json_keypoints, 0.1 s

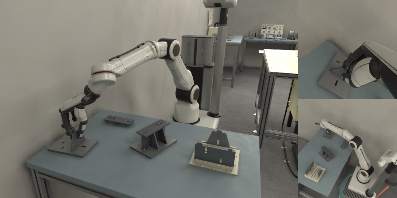R 689 -318 68, -1 -2 -100, 10 -100 2, 4, tips 21 53 176, 34 79 178, 8 79 178, -14 61 79, -31 60 72. Base. Camera 1343 280 547, -86 -36 -37, -38 93 -2
{"arm": {"points": [690.1, -316.0, 188.5, 688.2, -306.3, 68.3, 690.5, -330.5, 68.7], "thumb": [20.8, 53.3, 176.2], "index": [34.3, 79.1, 178.0], "middle": [8.2, 78.6, 178.1], "ring": [-14.2, 61.1, 79.4], "little": [-31.4, 59.7, 71.8]}, "base": [0.0, 0.0, 0.000]}

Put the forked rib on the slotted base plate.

{"arm": {"points": [690.1, -316.1, 188.2, 687.9, -303.3, 68.0, 690.8, -333.5, 68.5], "thumb": [20.8, 49.2, 176.2], "index": [34.3, 83.6, 178.1], "middle": [8.2, 83.1, 178.2], "ring": [-14.3, 59.8, 81.3], "little": [-30.7, 58.7, 74.3]}, "base": [0.0, 0.2, 0.000]}
